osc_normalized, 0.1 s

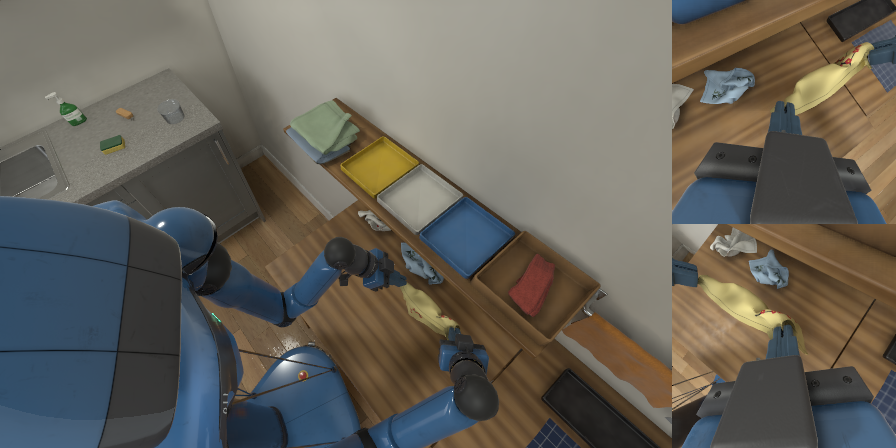R 545 -85 277, 37 57 -73, 84 -55 1, 2. L 497 98 278, 61 -32 -73, -46 -89 0, 2. Base. Camera 260 -185 1138, 15 52 -84, 91 -41 -9

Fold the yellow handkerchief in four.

[0.000, -0.009, -0.001, -0.006, 0.003, 0.000, 0.91, 0.002, 0.008, -0.007, 0.001, 0.005, -0.001, 1.00, 0.000, 0.000, 0.000]
